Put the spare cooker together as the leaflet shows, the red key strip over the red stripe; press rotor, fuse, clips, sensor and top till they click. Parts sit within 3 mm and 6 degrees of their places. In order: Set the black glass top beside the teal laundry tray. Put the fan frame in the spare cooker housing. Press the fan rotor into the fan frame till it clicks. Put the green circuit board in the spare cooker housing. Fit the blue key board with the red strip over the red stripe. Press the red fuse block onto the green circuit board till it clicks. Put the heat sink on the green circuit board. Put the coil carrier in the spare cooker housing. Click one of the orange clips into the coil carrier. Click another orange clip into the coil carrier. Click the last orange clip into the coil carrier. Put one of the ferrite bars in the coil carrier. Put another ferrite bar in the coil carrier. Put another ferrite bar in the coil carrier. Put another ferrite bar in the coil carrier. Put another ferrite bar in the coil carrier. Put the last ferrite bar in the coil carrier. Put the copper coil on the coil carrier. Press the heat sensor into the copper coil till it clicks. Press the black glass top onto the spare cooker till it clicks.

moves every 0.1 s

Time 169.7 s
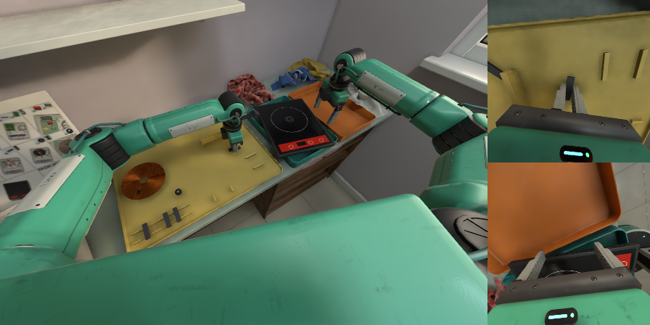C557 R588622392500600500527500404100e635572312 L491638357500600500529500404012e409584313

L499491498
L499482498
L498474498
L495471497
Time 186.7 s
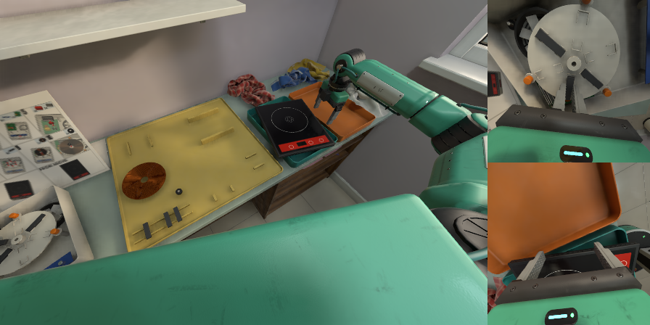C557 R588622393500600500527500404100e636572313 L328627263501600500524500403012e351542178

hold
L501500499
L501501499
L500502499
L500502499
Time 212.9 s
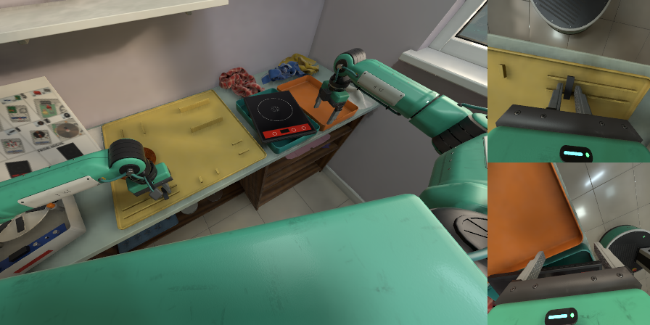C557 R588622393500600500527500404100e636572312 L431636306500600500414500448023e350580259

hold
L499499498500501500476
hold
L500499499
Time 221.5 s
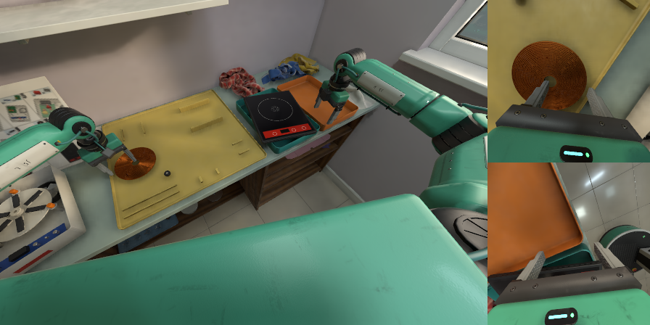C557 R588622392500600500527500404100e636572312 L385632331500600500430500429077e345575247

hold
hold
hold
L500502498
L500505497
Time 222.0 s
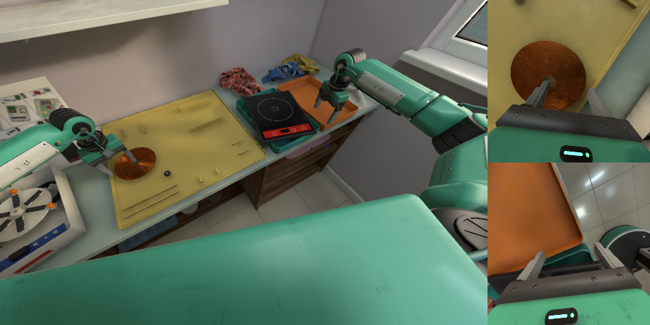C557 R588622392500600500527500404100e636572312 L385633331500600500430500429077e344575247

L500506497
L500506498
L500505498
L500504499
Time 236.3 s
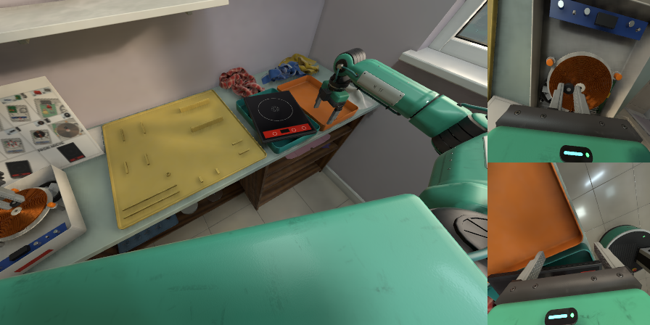C557 R588622393500600500527500404100e636572313 L330618289500600500429500429020e343548197

L479508491
L489510496
L496509498
L500505499
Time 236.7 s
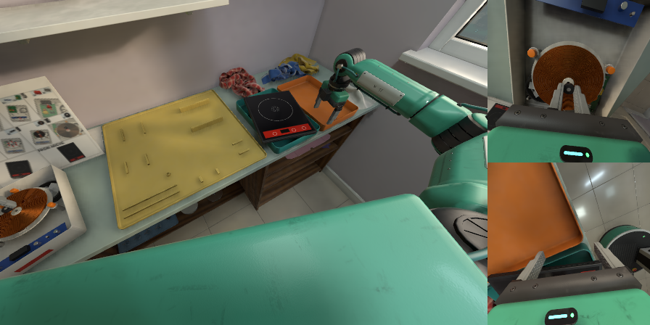C557 R588622393500600500527500404100e636572313 L324621286500600500429500429020e343549197

L501502499
L501501499
hold
hold
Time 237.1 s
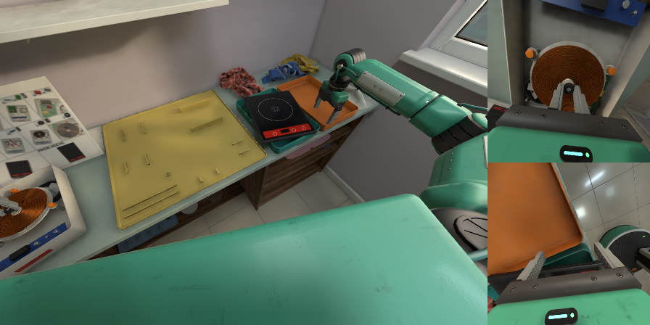C557 R588622393500600500527500404100e636572313 L324623286500600500429500429020e343549197

hold
hold
hold
L502499499
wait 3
L501500500
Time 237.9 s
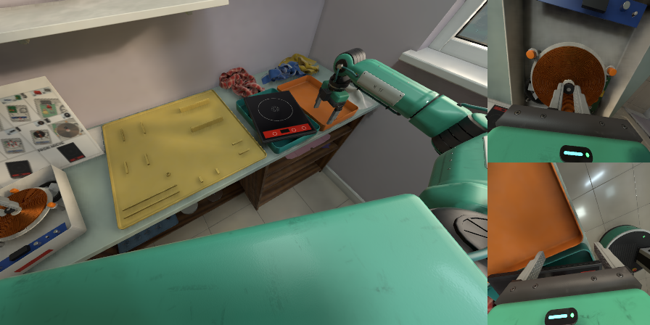C557 R588622393500600500527500404100e636572313 L324623286500600500429500429020e343549197

L501501500
L501502500
L501503499
L501503499
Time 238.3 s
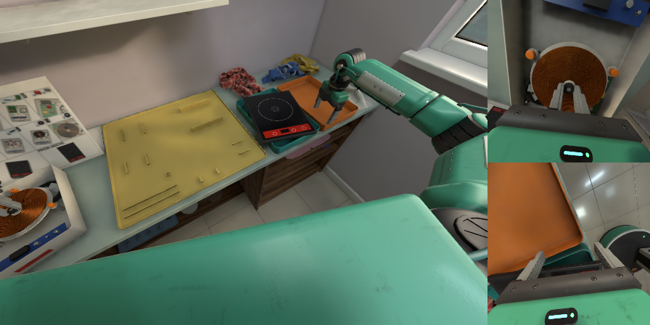C557 R588622393500600500527500404100e636572313 L324624286500600500429500429020e343549197

L500502499
L500502499
L501502499
L501502499
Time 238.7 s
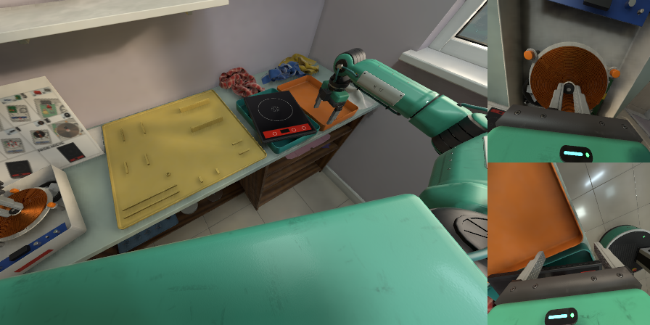C557 R588622393500600500527500404100e636572313 L324626286500600500429500429020e343549197

L501503499
L501504499
L501505499
L501506499
hold
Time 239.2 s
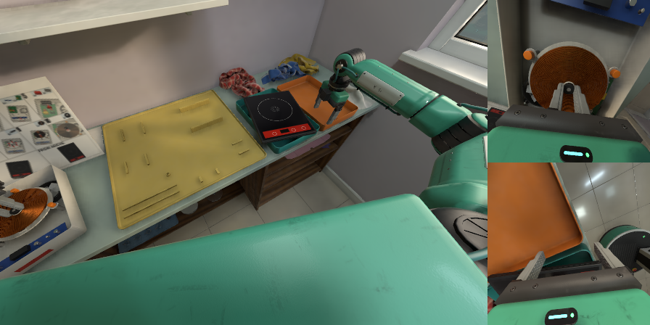C557 R588622393500600500527500404100e635572313 L324626287500600500429500429020e342549198

L501507499
hold
L500500499500500500500
hold
hold
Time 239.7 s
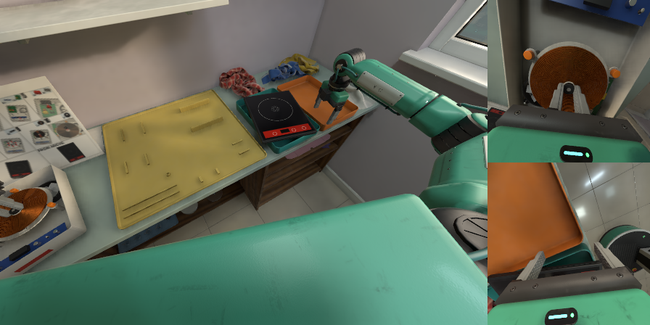C557 R588622393500600500527500404100e636572313 L324626286500600500429500429020e343549197

hold
hold
hold
R495499506 L501500499500500500515
R489498514 L501499499500500500509
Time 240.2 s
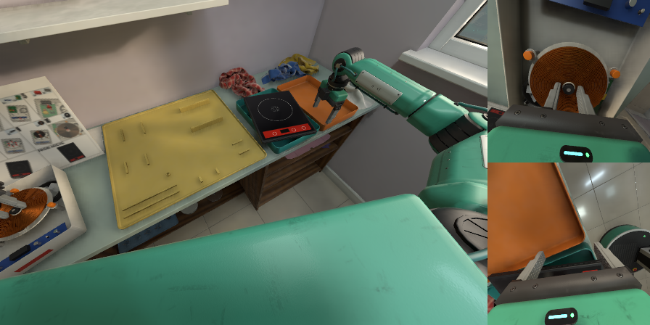C557 R586621395500600500527500404100e635573314 L324626286500600500429500429035e343549198

R479496525 L501492500
R474496532500501500500 L504485502
R475497532 L514481507
R481499525 L526481513500499500540
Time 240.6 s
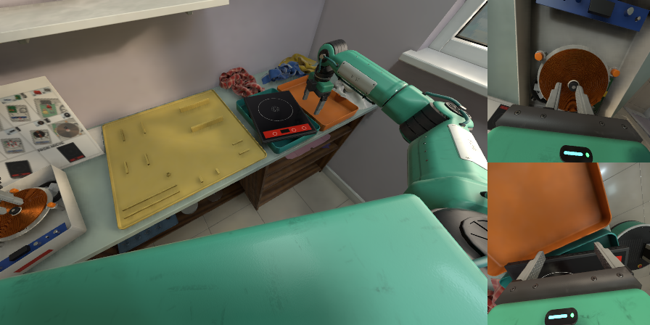C557 R576620408499600499526499403100e622574325 L329620289500600500429500429029e343549197

R489502515 L541486522500496500540
R496504506 L552492528500493500540
R500503501 L557496531500491500540
R501501500 L556498531500490500529
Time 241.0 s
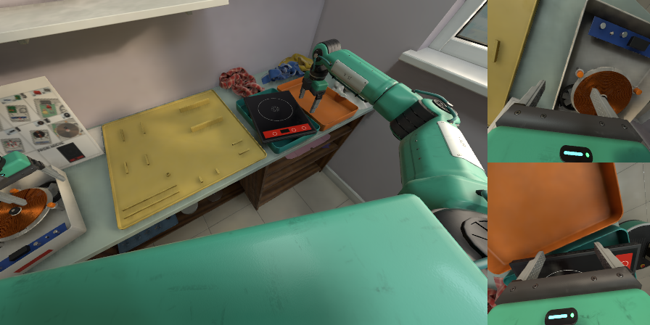C557 R574622411500600500526500403100e618574328 L347617299499600500436499423092e341554206

L556499532500490499500
L555499533500490499500
L555499532500490500500e501522549
L556499532501490500500
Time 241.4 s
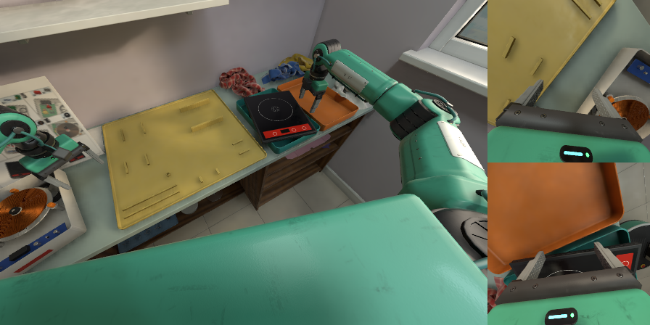C557 R574622411500600500526500403100e618574328 L374617315499600500451499413100e340565226

L556499531501490500500
L556499531500490499500
L556499532500490499500
L556499532500490500500
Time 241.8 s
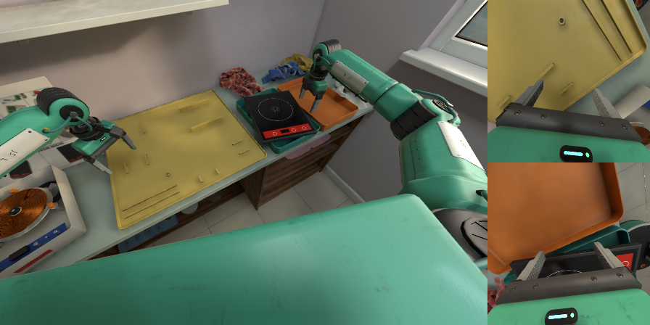C557 R574622410500600500526500403100e618574328 L398617330500600500465500407100e345574250

L557500532500490500500
R500499498 L557500532501490500500
L556500532501490500500e534510554
L556500531501490500500e537506552
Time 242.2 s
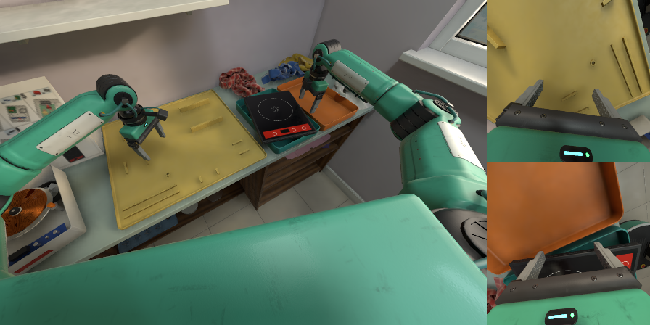C557 R574622410500600500526500403100e618574328 L423617344500600499479499402100e358580275

R500499499 L556500531501490500500e539499550
L556500530500490499500e540493547
L556499531501490499500e543493544
L556499531501490500500e548497541
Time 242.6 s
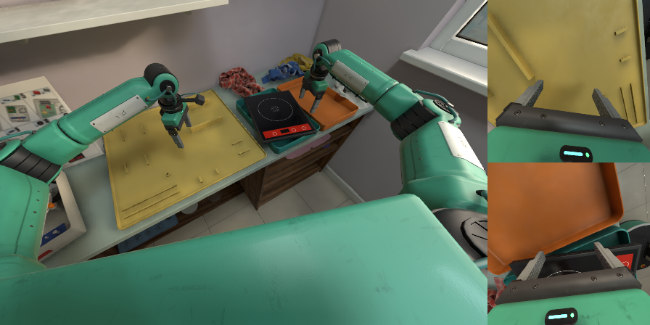C557 R574622410500600500526500403100e618574327 L448617358500600499495499400100e376578296

L555499531501490500500e551499537
L555498532501490499500e555499534
L555498532501490499500
L555498532501490500500
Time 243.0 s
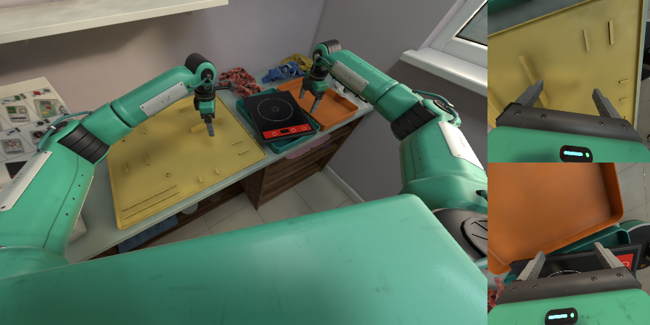C557 R574622410499600500526500403100e617574327 L469617371500600499509499400100e399577311

L554499532501490500500
L553500531501490499500
L547500528501491499500
L540501524501494500500
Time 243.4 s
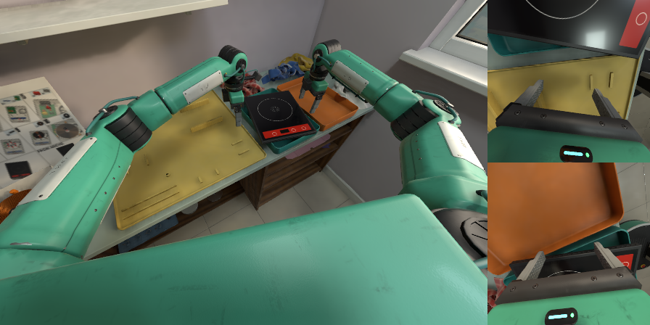C557 R574622410499600500526500403100e617574327 L494618386500600499524499403100e426573319

L533504520502497500500
L527507516
L516509510
L506509504
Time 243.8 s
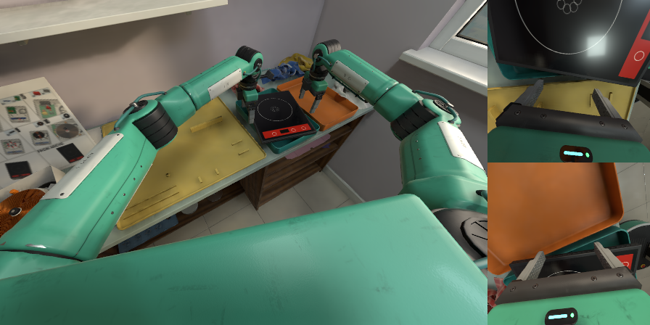C557 R573622410499600500526500403100e617574327 L505621392499600500526500403100e443570320

L499506501
hold
hold
hold
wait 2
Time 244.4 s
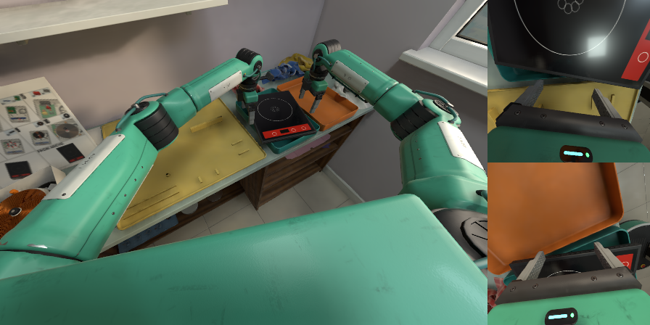C557 R573622410499600500526500403100e617574327 L505622392500600500526500403100e444571320

L498499498
L497500498
hold
hold
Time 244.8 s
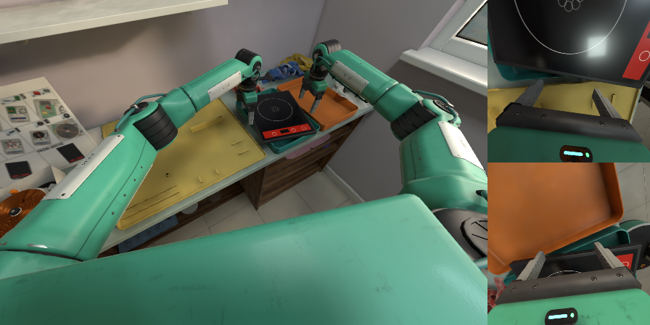C557 R573622410499600500526500403100e617574327 L504623392500600500526500403100e443571320

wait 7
R499498498
hold
hold
hold
R499503499 L500503498
R499508499 L501507498
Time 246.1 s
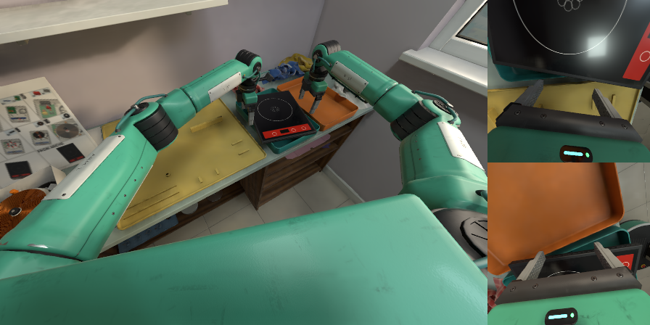C557 R573623410499600500526500403100e617574327 L504624392500600500526500403100e444571320

R499511499 L503510498
R498511499 L504510498
R496508498 L504507498
R495504497500501499500 L504504499
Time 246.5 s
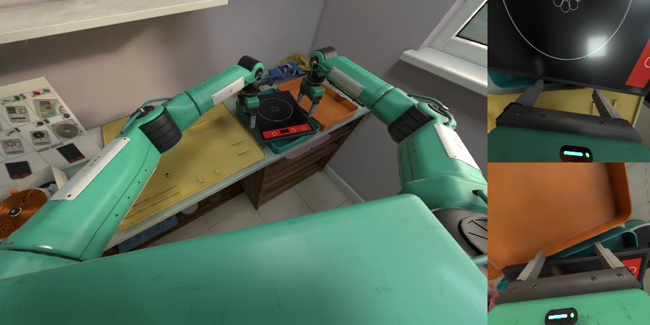C557 R573628410499600500526500403100e617576327 L506628392500600500526500403100e446573320

R494501497 L505501500
R493499498500500500500 L505500500
R493499498 L505499500
R492499497 L506499500
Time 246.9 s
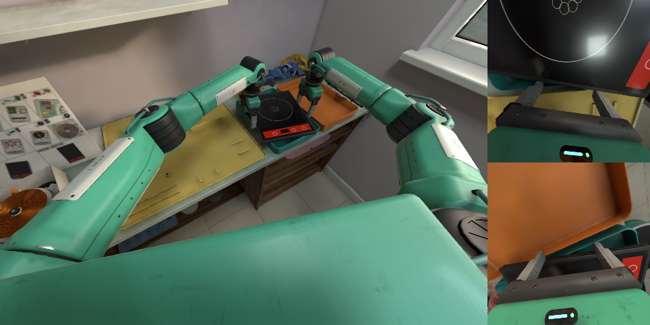C557 R572628410501600500525500403100e616577328 L507628392499600500525500403100e448573320

R491499497 L507499500
hold
hold
R489495497 L508495499
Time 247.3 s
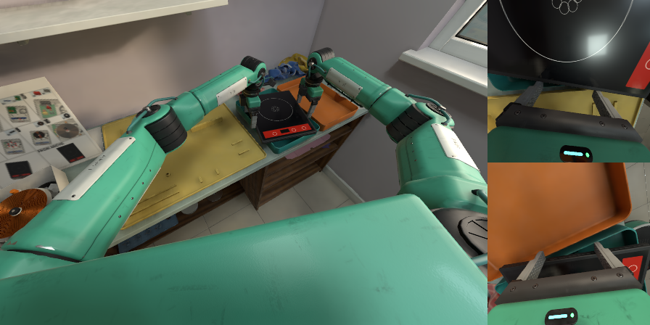C557 R572628410502600500525500403100e616577328 L507628393498600500525500403100e449572320

R488490497 L509490500
R487482496 L508482499
R485476494 L507475496501499497500
R481478491 L502477493
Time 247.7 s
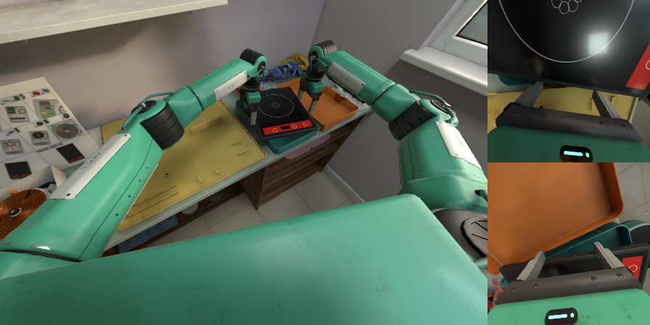C557 R571622409502600500525500403100e616574328 L506622392498600499525500403100e448570320

R475485488 L497484490e487502501
R467492484 L489490486e476509500
R460496479 L483494481
R453497475 L477496477
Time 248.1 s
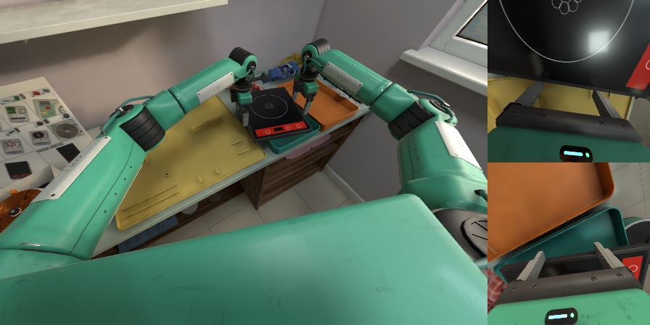C557 R561620402503600500525499403100e616574328 L497620386497600500525500403100e435572320

R449497472 L473496474
R447497471 L471496473
R448497471 L470496473
R448497471 L471495474
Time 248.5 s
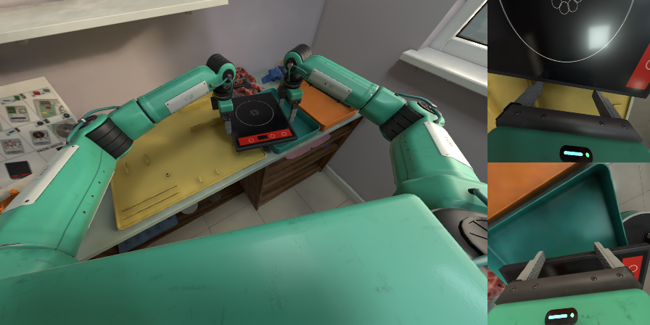C557 R544620392503600500525499403100e613577330 L480620375497600500525501403100e413577316

R448497470 L470496473
R448497470 L470496473
R448497469 L470496474
R449497470 L471496474e467508481
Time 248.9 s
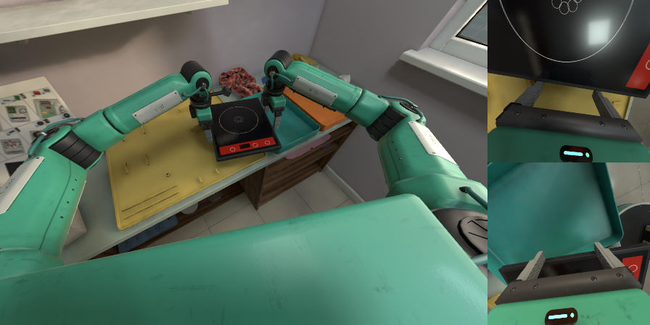C557 R528620381503600500525499403100e606579333 L463620364497600500525501403100e394579308

R450497470500500504500 L472497474e468508479
R453496473 L476497477e472506480
R457496476 L480496480
R464496480 L486496484
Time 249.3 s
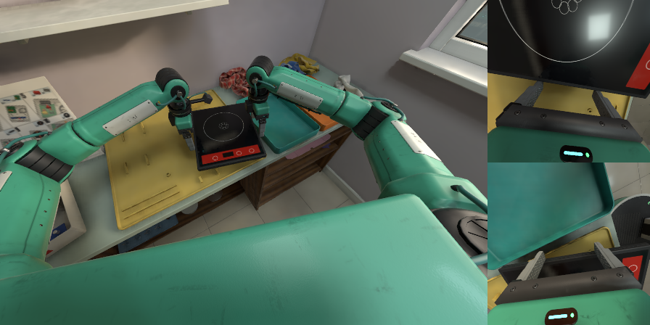C557 R515620372503600500525499403100e597582336 L450620355497600500525501403100e380580298

R470497483 L492496488
R476497487 L498496492
R481497490 L503497495
hold
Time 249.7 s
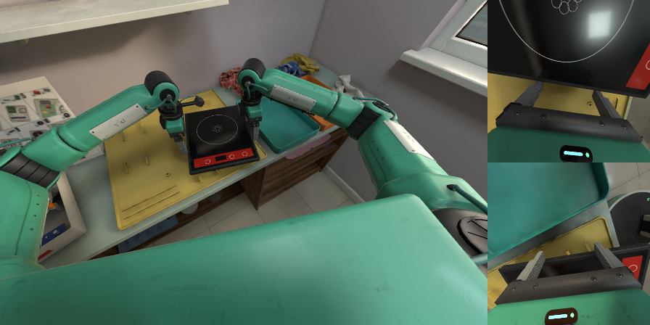C557 R508620368503600500525499403100e593583338 L444620351497600500525501403100e374580293

L510496499
hold
R489496495
hold
B500505504
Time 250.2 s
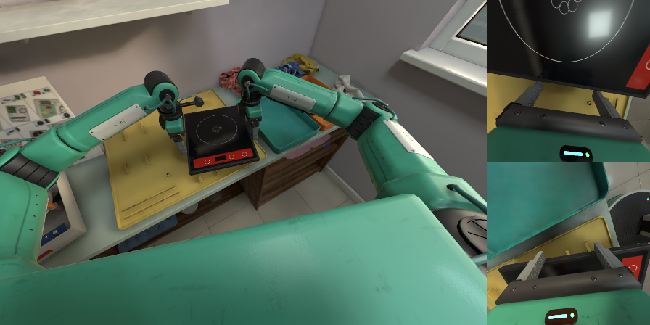C557 R508620368503600499525499403100e593583338 L443620351497600500525501403100e374580293

B499514511
B497525518
B496534525
B496543532
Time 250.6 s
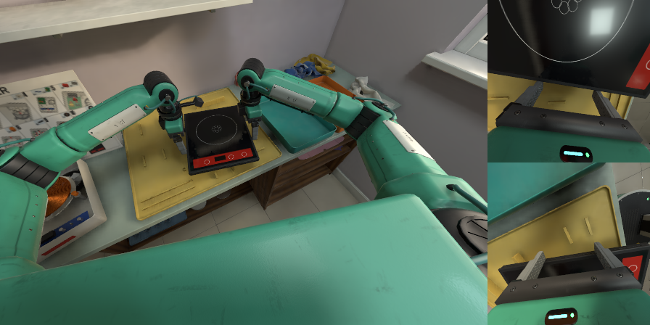C557 R508620368503600499525499403100e596583337 L443620351497600500525501403100e377580295

B495550538
B493556542
B492561546
B492566549
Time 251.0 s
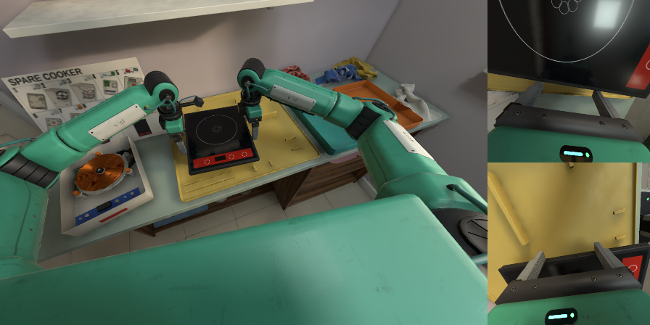C557 R508620368503600499525499403100e598583337 L443620351497600500525501403100e378580296

B492567550
B491567551
B491566550
B492563547
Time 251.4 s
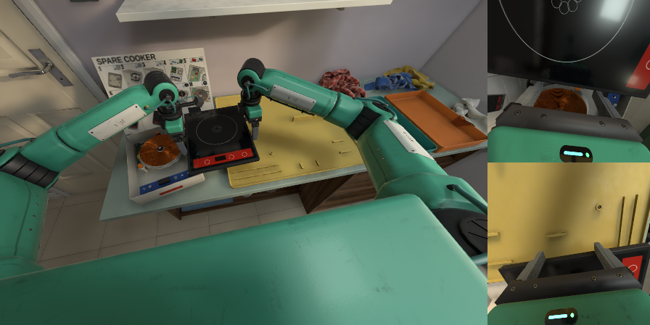C557 R508620368503600499525499403100e593583337 L444620351497600500525501403100e375580293

B493559545
B494553540
B495546535
B496538528
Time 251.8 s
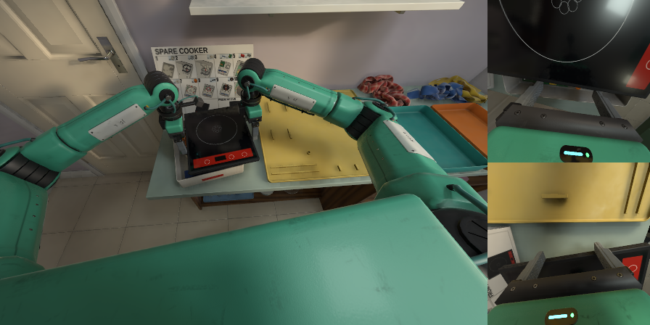C557 R508620368503600499525499403100e594583338 L444620351498600500525501403100e375580293

B497529522
B498518514
L514496501500500497500 B499508507
hold
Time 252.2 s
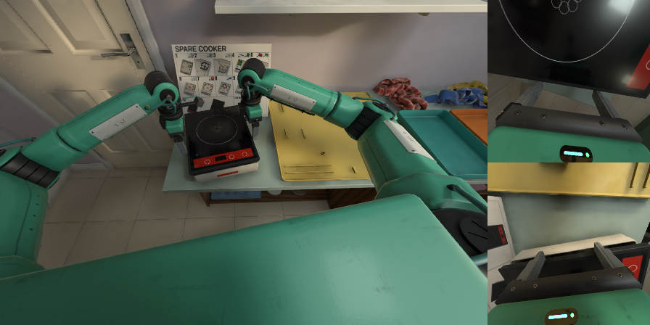C557 R509620368503600499525499403100e594583338 L444620351497600500525501403100e375580293

hold
hold
hold
hold
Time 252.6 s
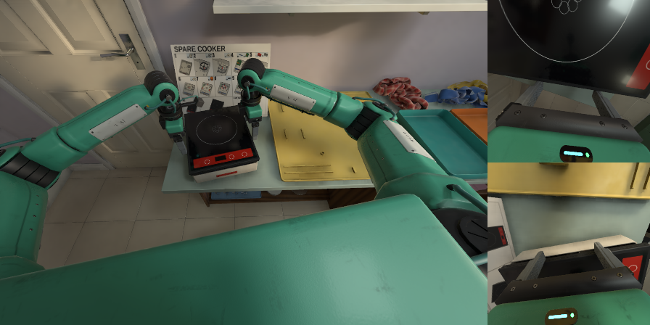C557 R508620368503600499525499403100e593583338 L444620351497600500525501403100e374580293

hold
hold
R490499496 L512498501
R490501496 L511501501
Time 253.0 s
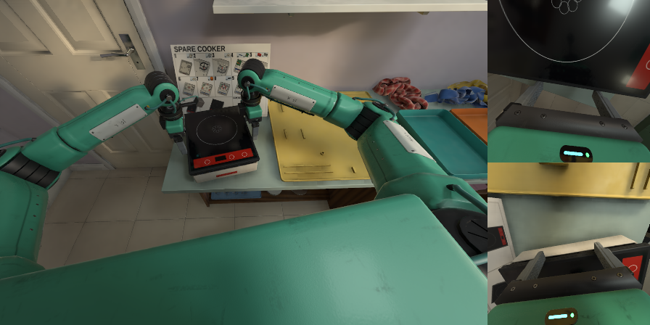C557 R508620368503600499525499403100e593583338 L444620351497600500525501403100e374580293

R490502496 L511502501501500496500
R490502496 L511502501
R490502496 L512502501
R490502496 L511502500
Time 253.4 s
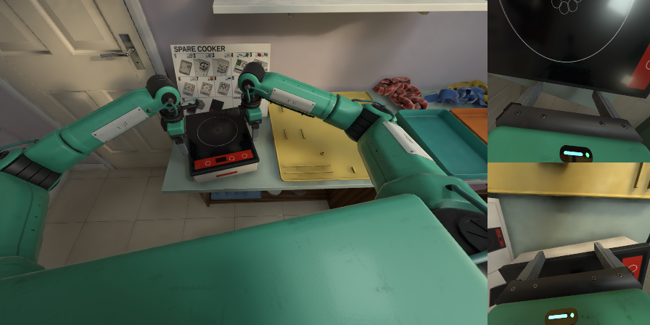C557 R508623368503600500525499403100e593584337 L444623352497600500525501403100e374582293

R490501496 L511501500
R489501496 L511500500
R490500496501500503500 L511500500
R490500495 L511500500
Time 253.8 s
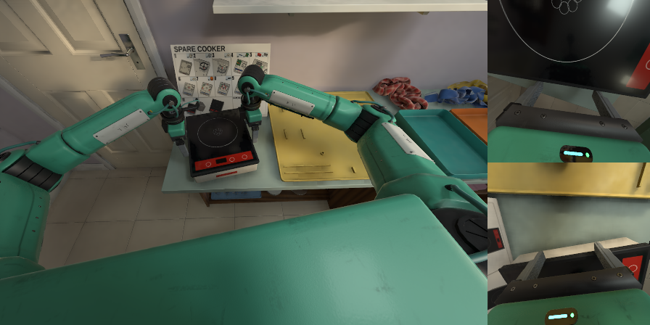C557 R508624368503600500525499403100e593585337 L444624352497600500525501403100e374582292

R490500496 L511500500
R490500496 L512501500
R490500496 L512501500
R490500496 L512501500
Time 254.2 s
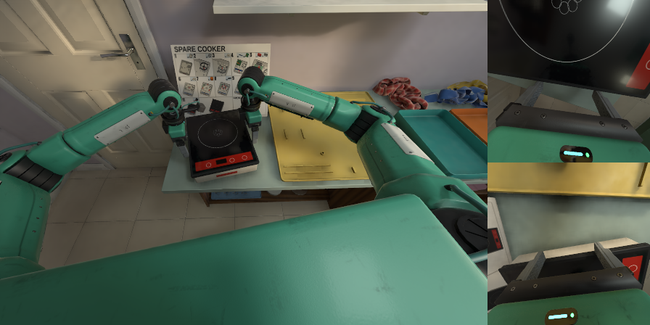C557 R508625369503600500525499403100e593585337 L444625352497600500525501403100e374583292

R490501496 L512502501
R490502496 L512502501
L512503501
hold
hold
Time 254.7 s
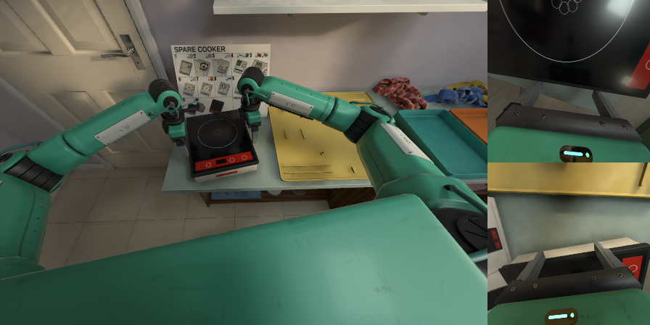C557 R508626369503600500525499403100e593585338 L444625352498600500525501403100e374583293

R494501497 L508502500
R497501498 L505500499
R500500499 L502499498
R502498499 L500497497
